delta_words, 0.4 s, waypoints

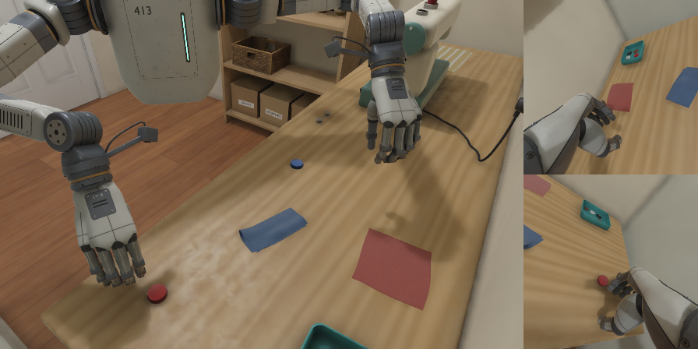R -211 465 347, 0 100 0, 50 0 -87, 48, tips 15 16 124, 21 78 125, 4 79 125, -12 79 122, -27 81 109. L 228 372 536, -1 100 0, -18 0 98, 28, tips 16 -25 124, 21 -68 125, 4 -68 125, -12 -69 121, -28 -71 110. Camera 506, 1 63 78, 100 -1 0

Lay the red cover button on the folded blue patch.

R right 46 near 40 open 1t500500500i500500500m500500500r500500500l500501499 L right 0 cw 1t500500500r500500500l500500500
